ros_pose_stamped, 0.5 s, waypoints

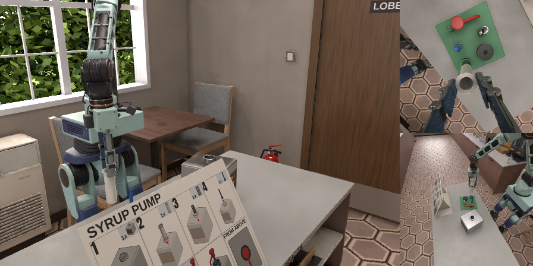R 420 -251 206, 1 0 -100, 94 -34 0, 40. Camera 1215 -774 598, -62 73 -30, 77 64 -1
pose: {position: {x: 0.4198, y: -0.2513, z: 0.2065}, orientation: {x: 0.818, y: 0.575, z: 0.003, w: 0.000}}
gripper: {position: 0.0400}

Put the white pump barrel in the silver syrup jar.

pose: {position: {x: 0.4284, y: -0.2321, z: 0.2712}, orientation: {x: 0.818, y: 0.575, z: 0.003, w: -0.001}}
gripper: {position: 0.0343}
